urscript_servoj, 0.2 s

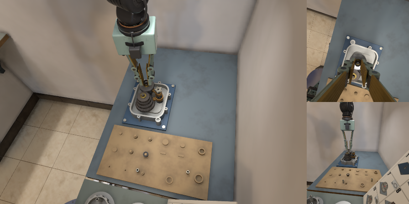R joints 26 37 112 0 31 -37, 662 -314 136, 0 0 -100, 17 -99 0, 19. Torso joints 155. Camera 213 -510 733, 50 20 -84, 23 -97 -10
servoj([0.4619, 0.6444, 1.9613, 0.0028, 0.5329, -0.6372])
rq_move(228)
set_torso([0.155])

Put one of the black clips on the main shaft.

servoj([0.4619, 0.6482, 1.9607, 0.0021, 0.5306, -0.6364])
rq_move(235)
